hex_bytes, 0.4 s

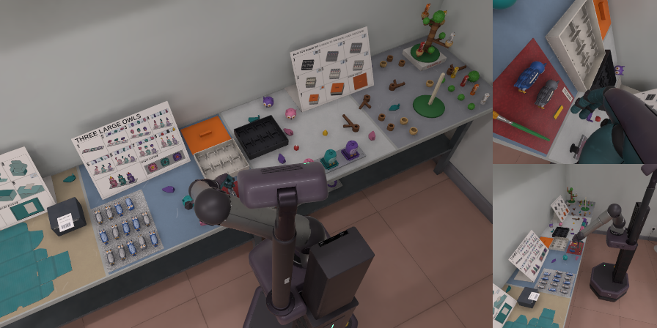R -120 1407 866, 65 76 -2, -20 20 96, 73, tips 15 3 124, 24 91 125, 6 91 125, -10 40 66, -21 39 60. Base. Camera 1526, -4 81 58, 100 5 0

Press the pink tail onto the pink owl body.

C6A7115F76405C68673EA800800800800800800800800800800800800800800800800800800
